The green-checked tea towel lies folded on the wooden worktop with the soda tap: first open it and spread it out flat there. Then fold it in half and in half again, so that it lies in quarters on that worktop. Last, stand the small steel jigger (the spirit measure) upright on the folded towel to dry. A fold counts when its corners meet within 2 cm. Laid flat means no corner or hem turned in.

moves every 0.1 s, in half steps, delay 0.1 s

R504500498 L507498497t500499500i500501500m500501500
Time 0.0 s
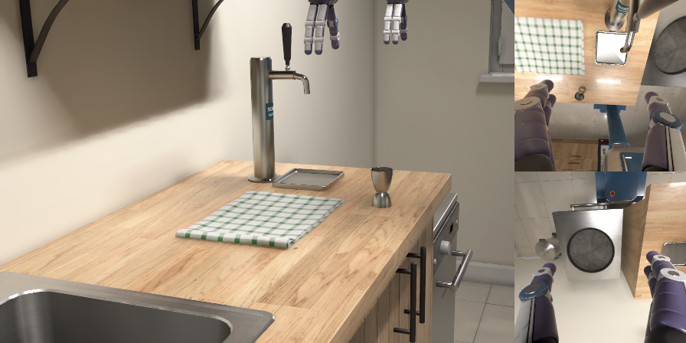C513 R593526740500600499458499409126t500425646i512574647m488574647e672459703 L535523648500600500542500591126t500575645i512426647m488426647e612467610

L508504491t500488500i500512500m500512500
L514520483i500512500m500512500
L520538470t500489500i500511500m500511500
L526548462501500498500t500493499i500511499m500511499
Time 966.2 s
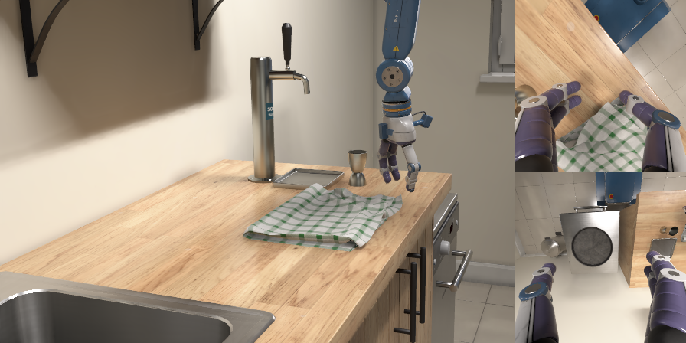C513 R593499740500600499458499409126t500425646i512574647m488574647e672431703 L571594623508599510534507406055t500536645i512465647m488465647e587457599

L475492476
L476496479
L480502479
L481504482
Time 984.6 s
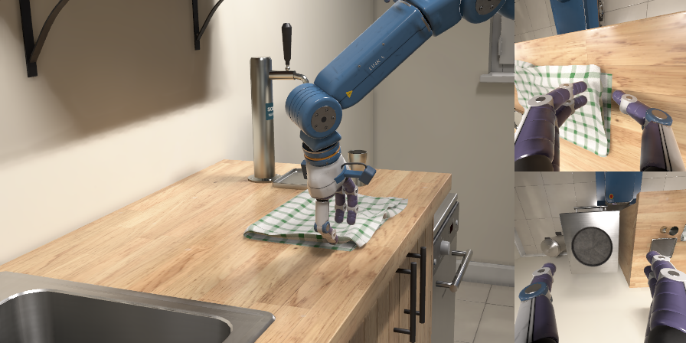C513 R593499740500600499458499409126t500425646i512574647m488574647e672431703 L528594547520592534452539422035t500526645i512474646m488474647e586494540

L492496519t500498500i500502500m500502500
L502494508t500504502i500498501m500498501
Lt500508503
L512492493
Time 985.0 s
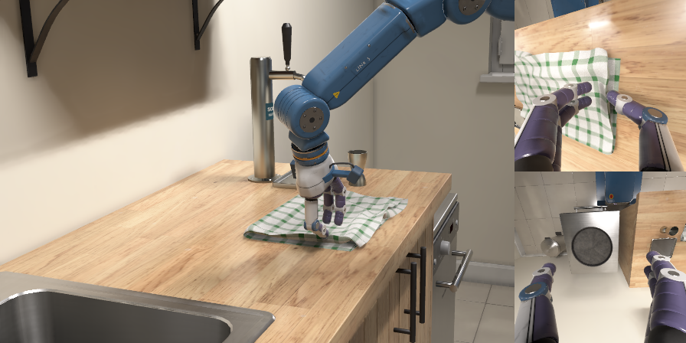C513 R593499740500600499458499409126t500425646i512574647m488574647e672431703 L525595552520592534451539422024t500520644i512479646m488479646e582494545

hold
hold
hold
hold
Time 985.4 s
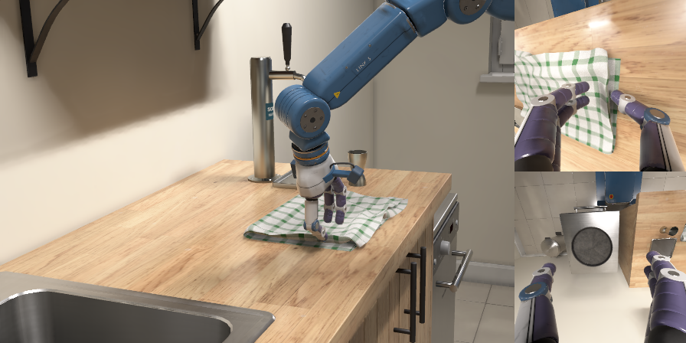C513 R593499740500600499458499409126t500425646i512574647m488574647e672431703 L525595552520592534452539422031t500524645i512476646m488477646e583494545

L509494494
hold
hold
hold
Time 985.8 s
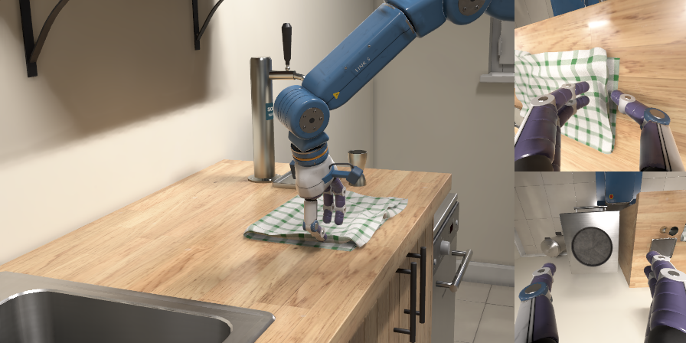C513 R593499740500600499458499409126t500425646i512574647m488574647e672431703 L524595552520592534452539422031t500524645i512476646m488477646e582495545

L515496496497498498500
L517502497496498499500
L517506497496498499500
L516506494496496499500
hold
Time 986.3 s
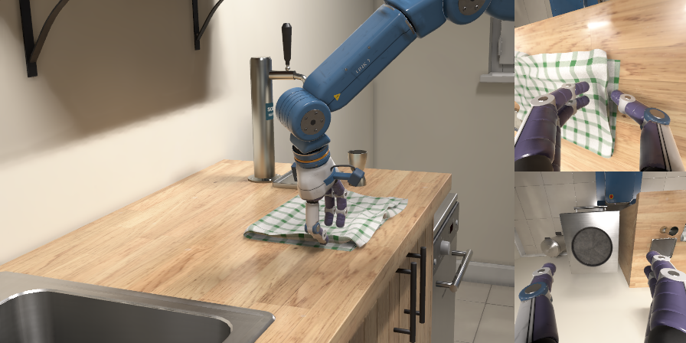C513 R593499740500600499458499409126t500425646i512574647m488574647e672431703 L525597552520592533452538421031t500524645i512476646m488477646e582494545

hold
hold
L512494496t500495500i500504500m500505500
L511494498
L511494498t500495500i500504500m500505500
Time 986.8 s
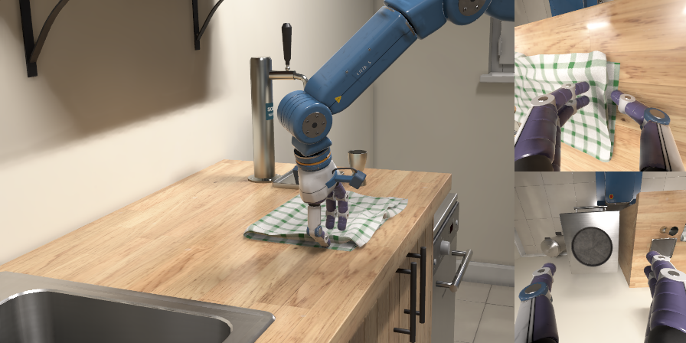C513 R593499740500600499458499409126t500425646i512574647m488574647e672431703 L526598552520593532453538420029t500523645i512477646m488477647e582495545

L513494499t500495500i500504500m500505500
L513496499t500495500i500504500m500505500
L513496499t500495500i500504500m500505500
Lt500495500i500504500m500505500
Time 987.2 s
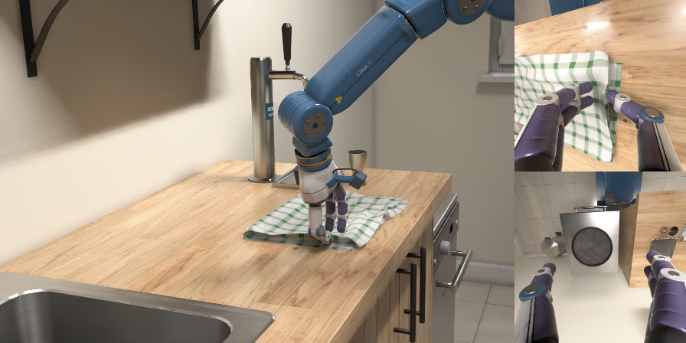C513 R593499740500600499458499409126t500425646i512574647m488574647e672431703 L526598553520593532453537420017t500517645i512482646m488483647e582494545

L513494499t500495500i500504500m500505500
Lt500495500i500504500m500505500
Lt500495500i500504500m500505500
Lt500495500i500504500m500505500
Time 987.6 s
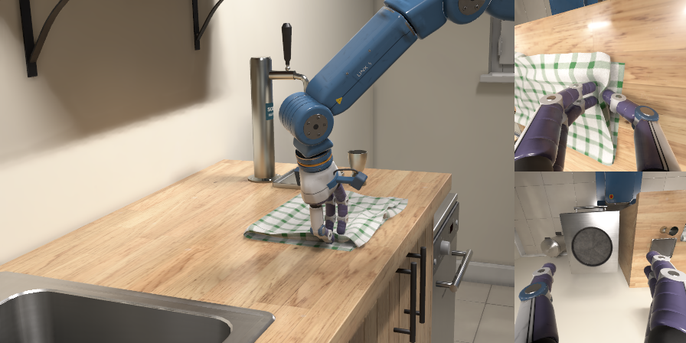C513 R593499740500600499458499409126t500425646i512574647m488574647e672431703 L526599553520593532453538420006t500511645i512486646m488489647e582494545

Lt500495500i500504500m500505500
Lt500495500i500504500m500505500
Lt500495500i500505500m500506500
Li500505500m500507499
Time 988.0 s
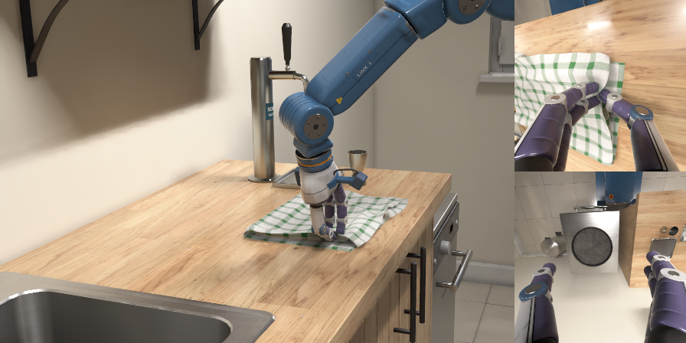C513 R593499740500600499458499409126t500425646i512574647m488574647e672431703 L526598553520593532453538420000t500506646i512491646m488493647e582494545

Lt500497499i500505500
Li500506499m500504498
L506490494t500497498i500507499
L503488492t500491496i500505497m500508496
L500488493t500483491i500511494m500514493
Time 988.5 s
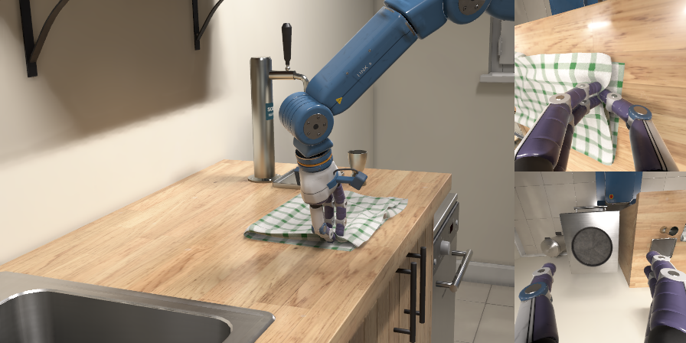C513 R593499740500600499458499409126t500425646i512574647m488574647e672431703 L526598553520593532453537420000t500507647i512494648m488494648e582494545

L500488493t500475486i500517491m500520490
L500488493t500473484i500519490m500522489
L502488494
hold
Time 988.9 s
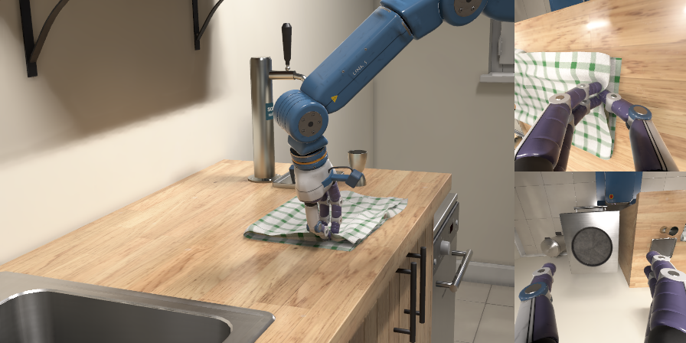C513 R593499740500600499458499409126t500425646i512574647m488574647e672431703 L524597553520593532453538420000t500506646i512494647m488495647e581495547

hold
L511492495
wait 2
L508492491
L507492490
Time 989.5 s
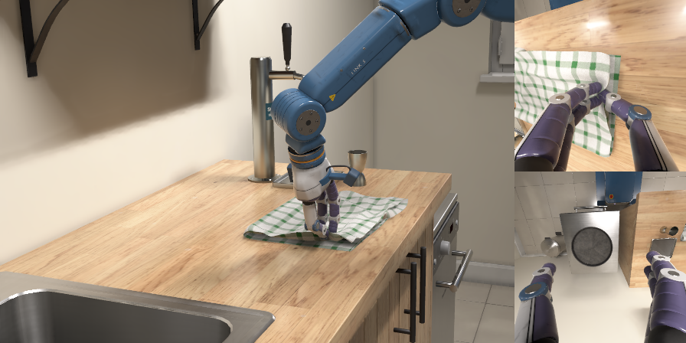C513 R593499740500600499458499409126t500425646i512574647m488574647e672431703 L523597553520593532453538420000t500506646i512494647m488496647e581495547

hold
hold
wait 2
L512494493t500478487i500515492m500517491
L510492492t500495494i500502496m500503496
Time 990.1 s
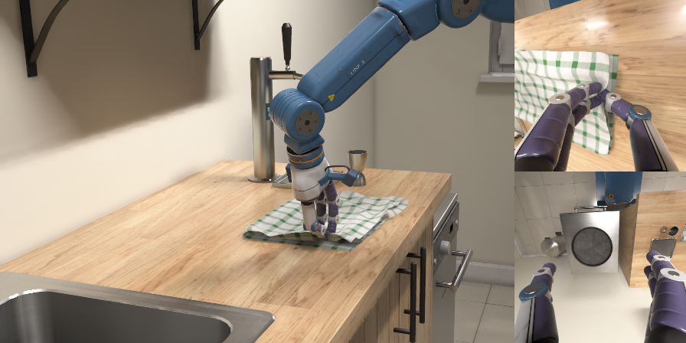C513 R593499740500600499458499409126t500425646i512574647m488574647e672431703 L523597552520593532453538420000t500505646i512494647m488496648e580496548

L508492491t500514499i500486500m500486499
Lt500519499i500481500m500483499
L510492492t500522501i500480501m500478500
L510492492t500512500i500489500m500487500
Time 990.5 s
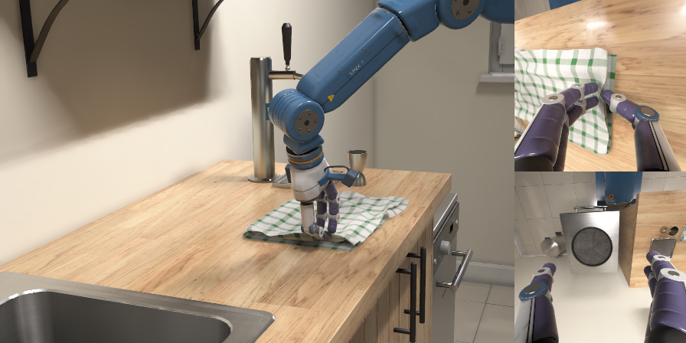C513 R593499740500600499458499409126t500425646i512574647m488574647e672431703 L522597551520593532453538420012t500515645i512485646m488487646e580497548

L510492492t500504500i500496500m500494500
L510492492
hold
hold
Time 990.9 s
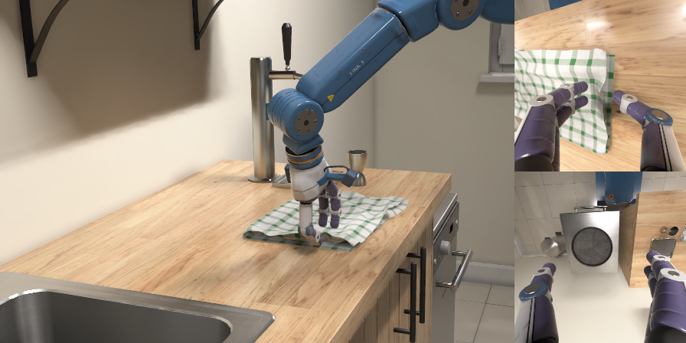C513 R593499740500600499458499409126t500425646i512574647m488574647e672431703 L522596551520593532453538420035t500526645i512474646m488475646e580497548

hold
L511488495
L512480493
L516470494493496503500
L526464498489492505500
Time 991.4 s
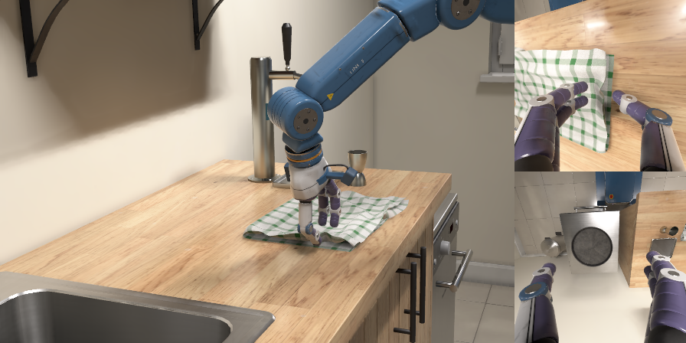C513 R593499740500600499458499409126t500425646i512574647m488574647e672431703 L522595550520593532453538420035t500526645i512474646m488475646e581496548

L538456504482486505500
L547452510478484507500
L547456512479484510500
L542462509481486507500
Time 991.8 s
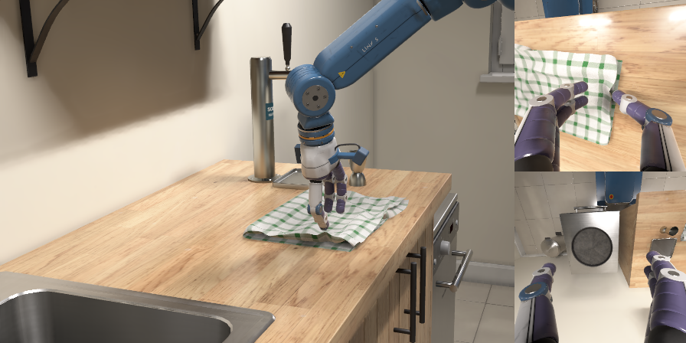C513 R593499740500600499458499409126t500425646i512574647m488574647e672431703 L526588553513596523458526413035t500526645i512474646m488475646e591487536

L531474501489492502500
hold
hold
hold
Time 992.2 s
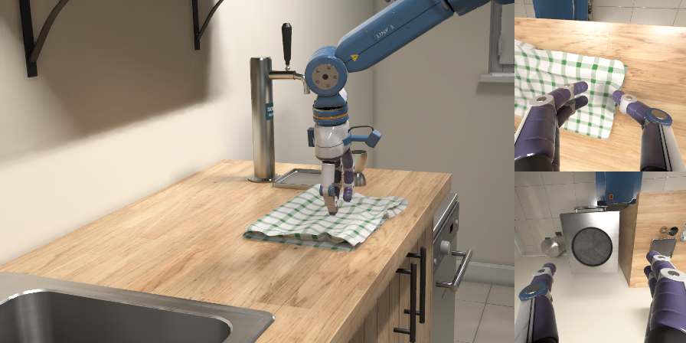C513 R593499740500600499458499409126t500425646i512574647m488574647e672431703 L529584555508598516462517409035t500526645i512474646m488475646e598486529

L529490507494488498500t500507500i500494500m500493500
L541488525488474499500t500513500i500488500m500487500
L551486542483462500500i500488500
L556484550481456499500
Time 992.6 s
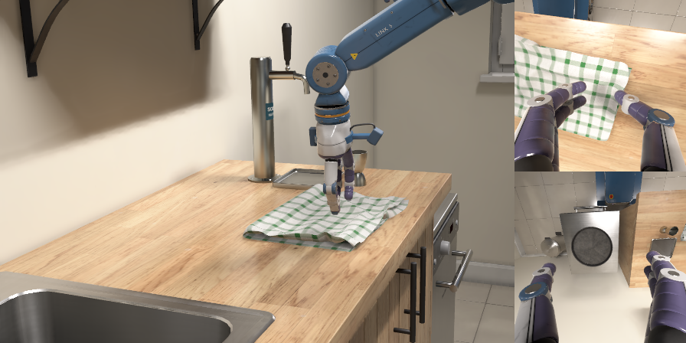C513 R593499740500600499458499409126t500425646i512574647m488574647e672431703 L531584558507599512470514406045t500532645i512470647m488469646e599486528

L557486555481452499500
L556488557481452499500
L555490559481450499500
L550490558481452499500
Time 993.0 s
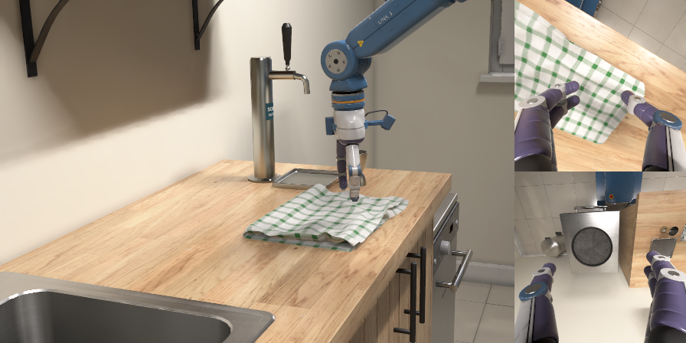C513 R593499740500600499458499409126t500425646i512574647m488574647e672431703 L539583571503600499502499400060t500539645i512462646m488462646e598479532

L550492558482452502500
L550494558481450504500
L550500555483450508500
L549506552484452509500
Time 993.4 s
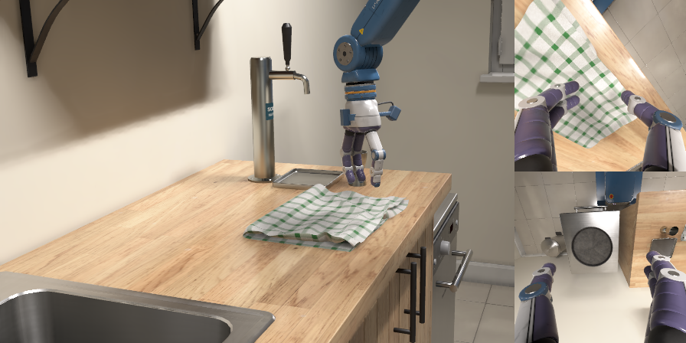C513 R593499740500600499458499409126t500425646i512574647m488574647e672431703 L547581585504599486536485408060t500539645i512462646m488462646e591463554

L547512551485452512500
L547514551486452514500
L545514552486454514500
L544512553486454514500
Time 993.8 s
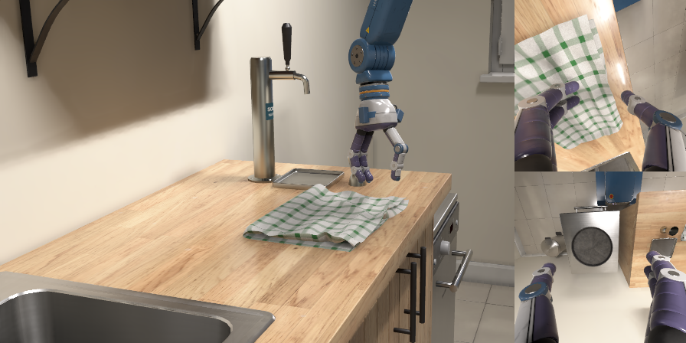C513 R593499740500600499458500409126t500425646i512574647m488574647e672431703 L557584597502597474566479428060t500539645i512462646m488462646e588455583

L544514556487454515500
L542514555487454515500
L535512548488460514500
L529510539492468509500
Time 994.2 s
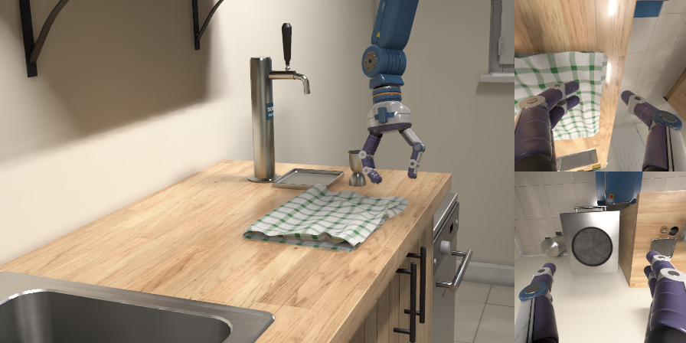C513 R593499740500600499458499409126t500425646i512574647m488574647e672431703 L565587608502593463588481457060t500539645i512462646m488462646e595455616

L518506524497480505500
hold
L501500503
hold
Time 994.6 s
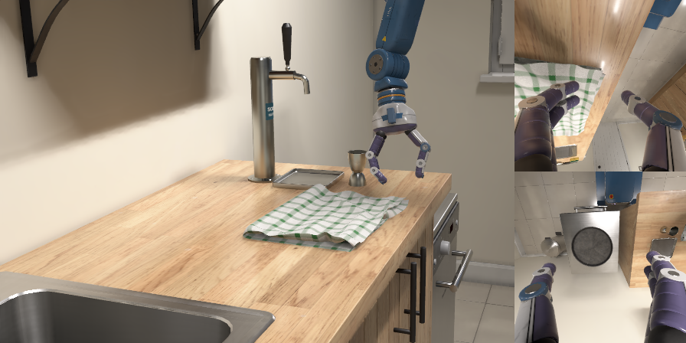C513 R593499740500600499458499409126t500425646i512574647m488574647e672431703 L569588613504591459594483472060t500539645i512462646m488462646e600458628

L502496504t500502500i500498500m500498500
L495484521507502500500
L486470539514504500500
L479456556520506499500
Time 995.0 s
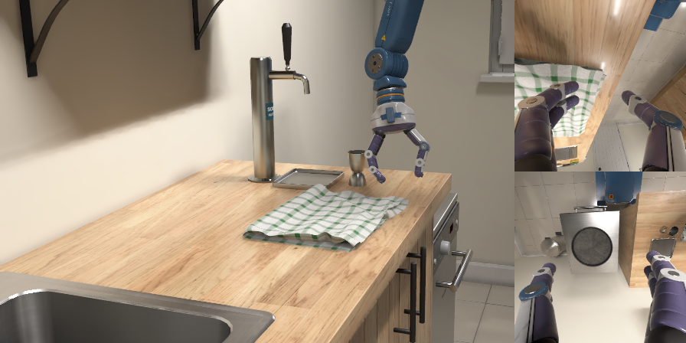C513 R593499740500600499458499409126t500425646i512574647m488574647e672431703 L568587615504592461594484471062t500540645i512461646m488461646e601457628

L477450566524506500500
L475452573526506501500
L476458575524506500500
L476470578524506500500
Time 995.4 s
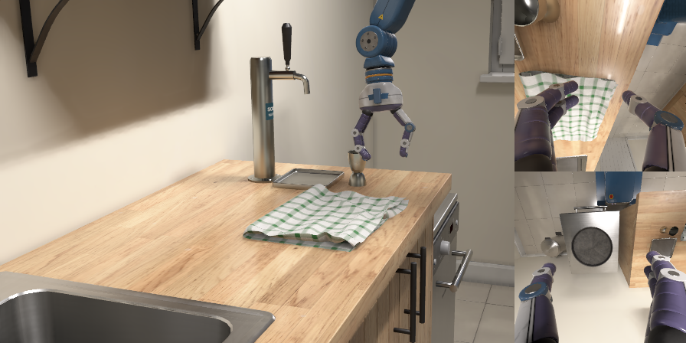C513 R593499740500600499458499409126t500425646i512574647m488574647e672431703 L563578628502597476593489465063t500541645i512460646m488460646e607451627

L474482581524506500500
L474492581522504500500
L477496581522504500500
L482498570519504501500
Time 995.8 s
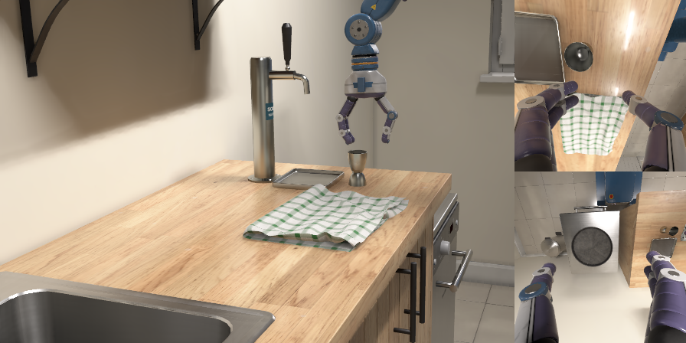C513 R593499740500600499458499409126t500425646i512574647m488574647e672431703 L556574645502600491592495460063t500541645i512460646m488460646e609452630

L486498556516504501500
L496498531
hold
L506498502503502499500
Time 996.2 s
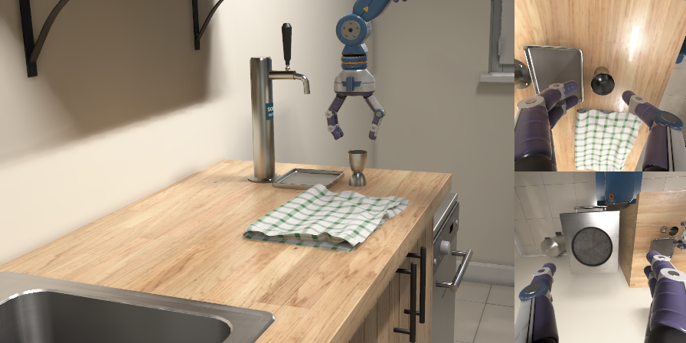C513 R593499740500600499458499409126t500425646i512574647m488574647e672431703 L552574657501600501591500458063t500541645i512460646m488460646e608455632

hold
hold
hold
hold
L507498500
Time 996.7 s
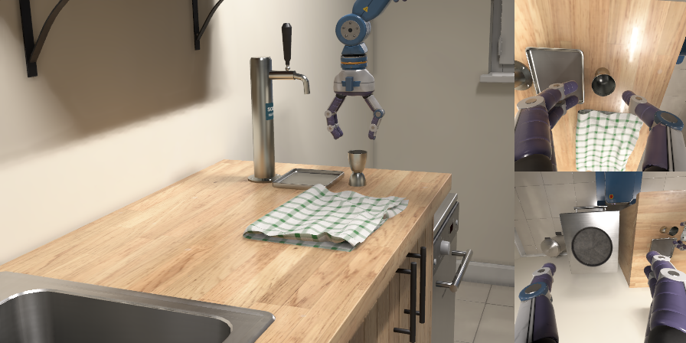C513 R593499740500600499458499409126t500425646i512574647m488574647e672431703 L552574657501600502591500458063t500541645i512460646m488460646e607455632

L509498501
hold
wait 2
L507510500
L508524498
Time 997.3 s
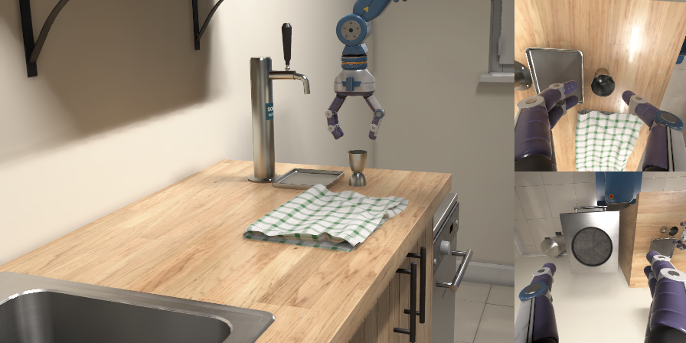C513 R593499740500600499458499409126t500425646i512574647m488574647e672431703 L552574657501600502591500458063t500541645i512460646m488460646e608455632

L509536497
L509542497
L510544499
L509546501
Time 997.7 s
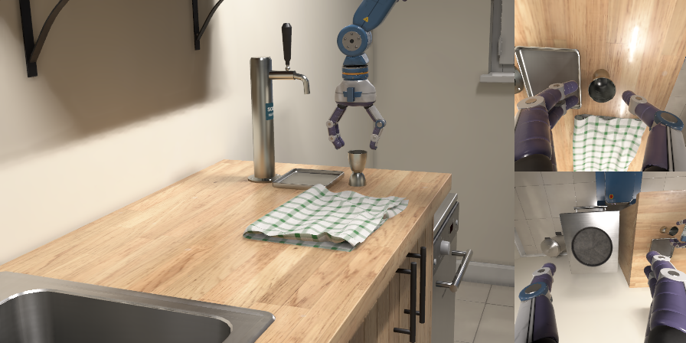C513 R593499740500600499458499409126t500425646i512574647m488574647e672431703 L553581657501600502591500458063t500541645i512460646m488460646e605459633

L509546501
L507544500
L506536502
L506528502
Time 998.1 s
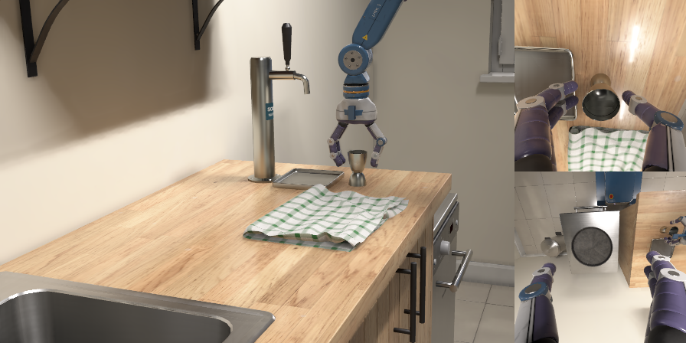C513 R593499740500600499458499409126t500425646i512574647m488574647e672431703 L553591657501600502591500458063t500541645i512460646m488460646e600465635

L506516502
L507504500
hold
hold
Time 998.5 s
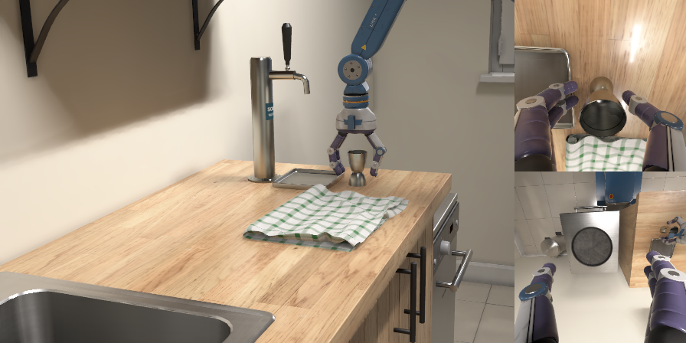C513 R593499740500600499458499409126t500425646i512574647m488574647e672431703 L553595657501600502591500458063t500541645i512460646m488460646e598468635

hold
hold
Lt500488500i500512500m500512500
hold
Lt500488500i500512500m500512500
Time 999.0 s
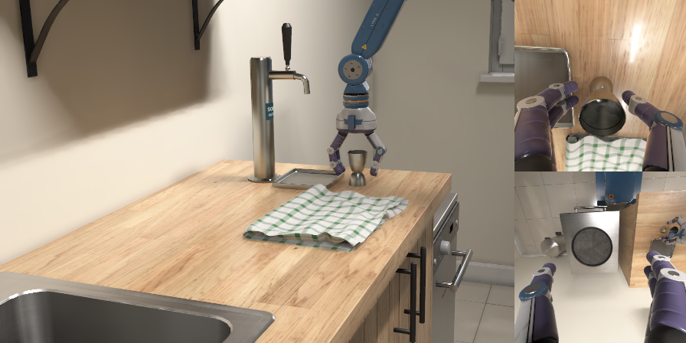C513 R593499740500600499458499409126t500425646i512574647m488574647e672431703 L553595657501600502591500458060t500539645i512462647m488462646e598468635

Lt500488500i500512500m500511500
Lt500489500i500512500m500511500
Lt500488500i500512500m500511500
Lt500499500i500501500m500501500
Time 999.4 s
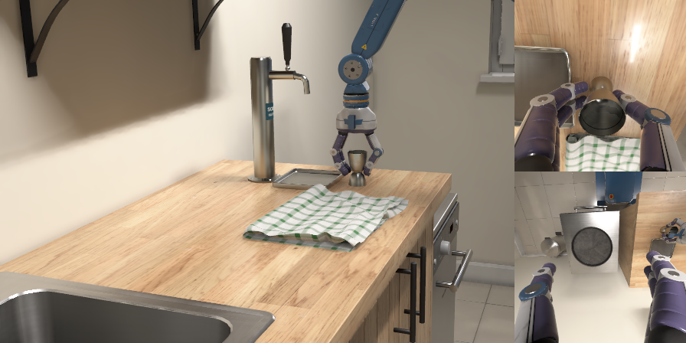C513 R593499740500600499458499409126t500425646i512574647m488574647e672431703 L553595657501600502591500458029t500523645i512477647m488477646e598468635

Lt500496499i500503499m500503500
Lt500493497i500504498m500505498
Lt500491497i500506498m500506498
Li500506498m500507498
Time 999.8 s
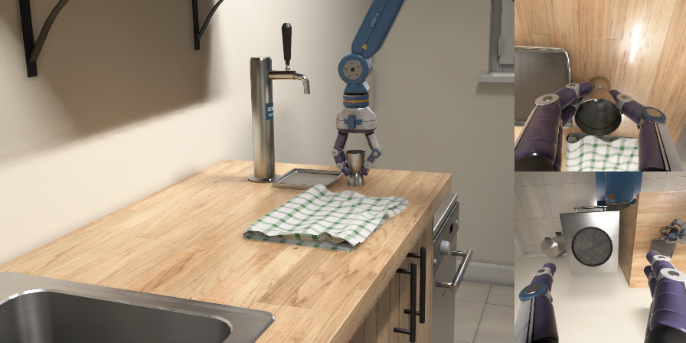C513 R593499740500600499458499409126t500425646i512574647m488574647e672431703 L553595657501600502591500458020t500519645i512482646m488480646e598468635

hold
hold
hold
L506482499
L503466495
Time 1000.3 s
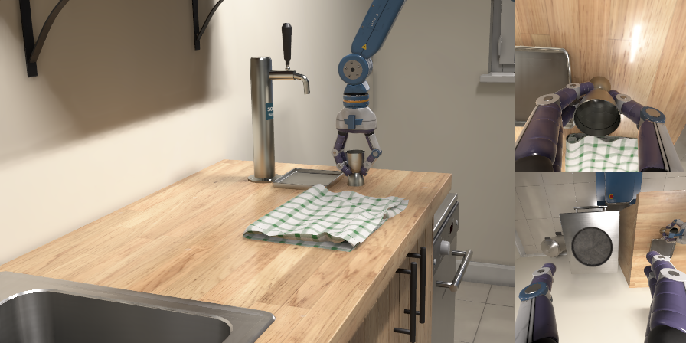C513 R593499740500600499458499409126t500425646i512574647m488574647e672431703 L553595657501600502591500458019t500518645i512483646m488481646e598468635

L502452487
L498452477
L489464456
L480480433500500500500
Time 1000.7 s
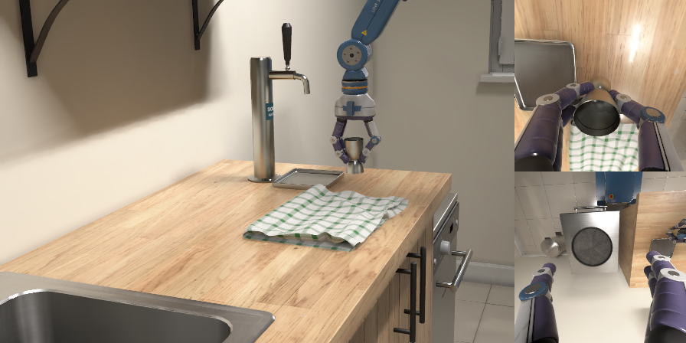C513 R593499740500600499458499409126t500425646i512574647m488574647e672431703 L552586653501600502590500457019t500518645i512483646m488481646e600462632

L473492419
L469498409
L467498406
L469498402
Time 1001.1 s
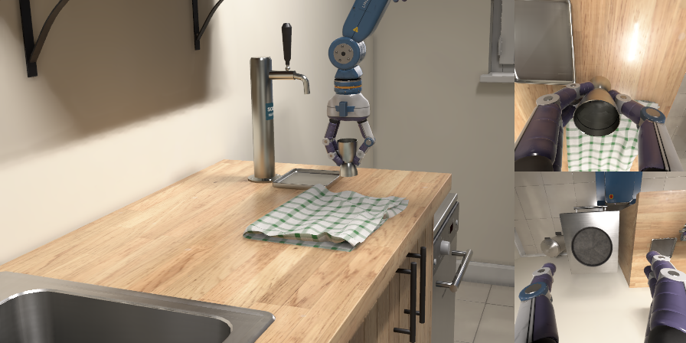C513 R593499740500600499458499409126t500425646i512574647m488574647e672431703 L545585636501600503590500457019t500518645i512483646m488481646e592458615

L471498403
L469498399
L469496399
L471498401
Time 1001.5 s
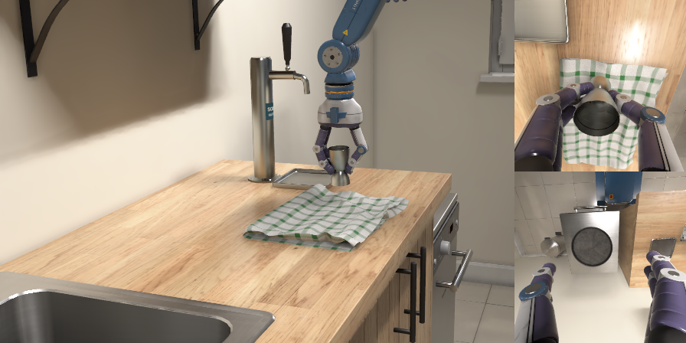C513 R593499740500600499458499409126t500425646i512574647m488574647e672431703 L538585617501600504590500457019t500518645i512483646m488481646e585459592

L472500402496498499500
L476504411
L482512427
L489520444
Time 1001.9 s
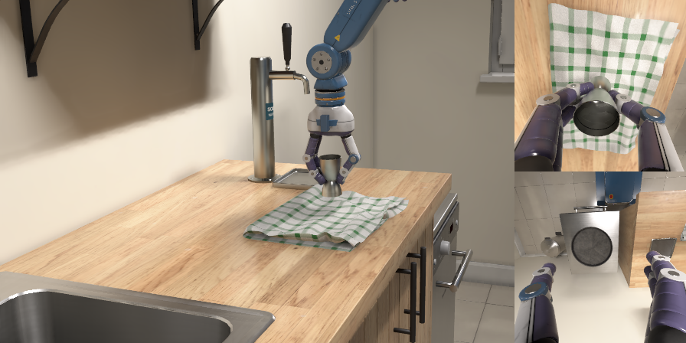C513 R593499740500600499458499409126t500425646i512574647m488574647e672431703 L532586599502600504591500458019t500518645i512483646m488481646e583464572

L494522462
L499518473
L502508482
hold
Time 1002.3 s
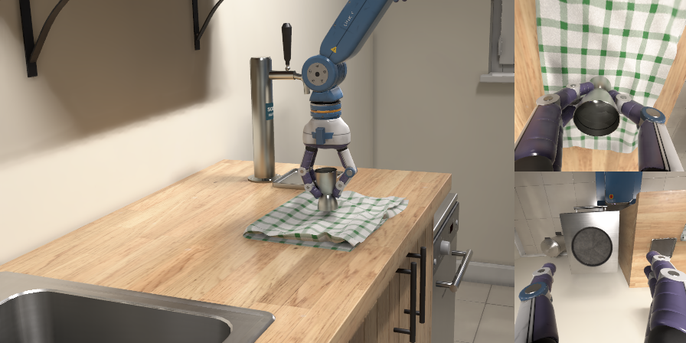C513 R593499740500600499458499409126t500425646i512574647m488574647e672431703 L530591593502600503591499458019t500518645i512483646m488481646e582469568

hold
hold
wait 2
L506496492
hold
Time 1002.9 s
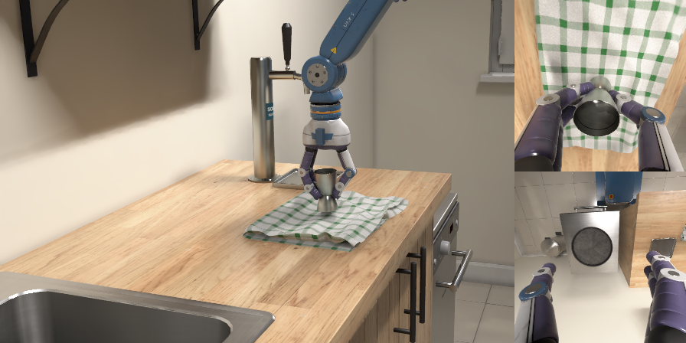C513 R593499740500600499458499409126t500425646i512574647m488574647e672431703 L529591593502600503591500458019t500518645i512483646m488481646e581470568

L506496492
hold
hold
L508502491
L508508491
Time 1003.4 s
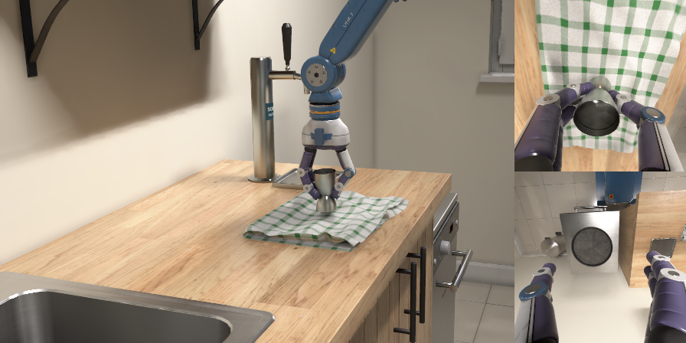C513 R593499740500600499458499409126t500425646i512574647m488574647e672431703 L529591593502600503591500458019t500518645i512483646m488481646e581470568

L507510493
L507510493
L507508493
L508504491
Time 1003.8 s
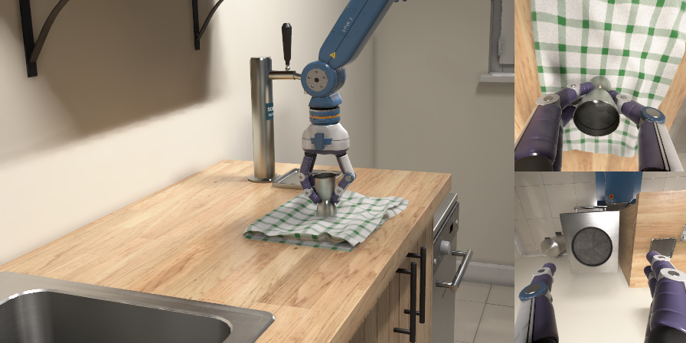C513 R593499740500600499458499409126t500425646i512574647m488574647e672431703 L529593593502600503591499458019t500518645i512483646m488481646e580471569

L508500491
hold
hold
hold
Lt500495498i500504499m500505498
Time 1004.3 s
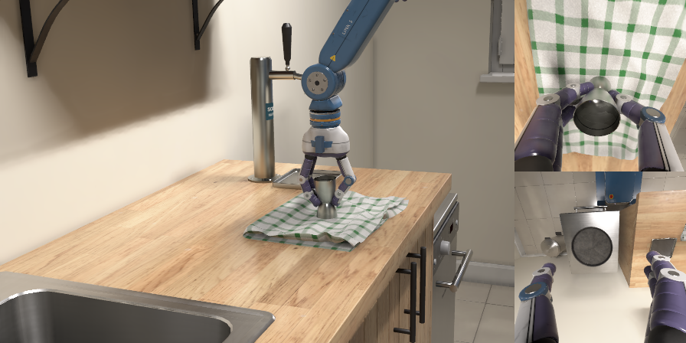C513 R593499740500600499458499409126t500425646i512574647m488574647e672431703 L529594593502600503591500458019t500518645i512483646m488481646e580472569

Lt500498500i500501500m500502500
Lt500501500i500499500m500499500
Lt500503500i500497500m500497500
Lt500505500i500495500m500495500
Lt500518500i500481500m500482500
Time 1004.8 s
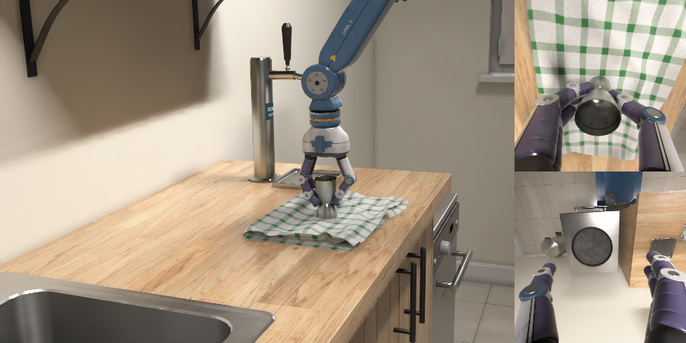C513 R593499740500600499458499409126t500425646i512574647m488574647e672431703 L529594593502600503591500458022t500520645i512482646m488480646e580472569

Lt500522500i500478500m500480500
Lt500517500m500484500
Li500491500m500492500
hold
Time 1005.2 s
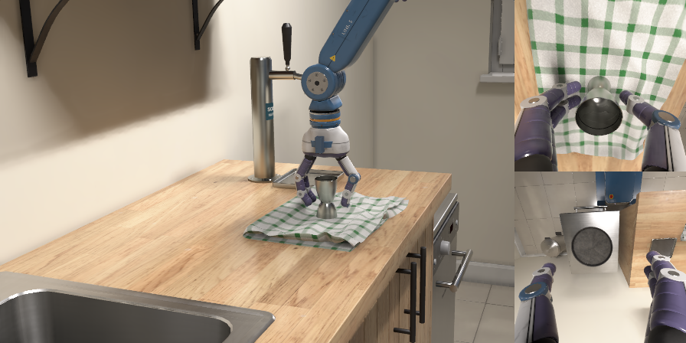C513 R593499740500600499458499409126t500425646i512574647m488574647e672431703 L529594593502600503591500458060t500539645i512462646m488462647e580472569

hold
hold
L507478493
L507456493
L508434491
